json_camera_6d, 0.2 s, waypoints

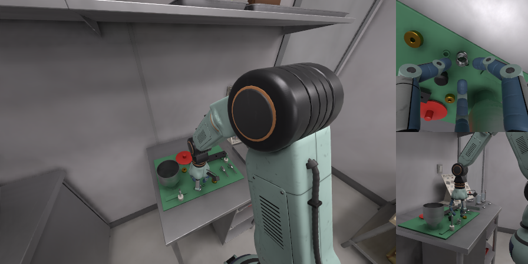R 5 249 652, 0 80 60, -93 22 -29, 38, tips 0 -27 146, 23 14 146, -23 14 146. Base. Camera 665, 0 -80 -60
{"arm": {"position": [0.005, 0.249, 0.652], "rotation": [0.363, 0.561, -0.744, -0.932, 0.219, -0.289], "gripper": 0.038, "thumb": [0.000, -0.027, 0.146], "index": [0.023, 0.014, 0.146], "middle": [-0.023, 0.014, 0.146]}, "base": [0.000, 0.000, 0.000]}

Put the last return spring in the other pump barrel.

{"arm": {"position": [0.005, 0.254, 0.657], "rotation": [0.362, 0.562, -0.744, -0.932, 0.218, -0.289], "gripper": 0.038, "thumb": [0.000, -0.028, 0.146], "index": [0.023, 0.014, 0.146], "middle": [-0.024, 0.014, 0.146]}, "base": [0.000, 0.000, 0.000]}
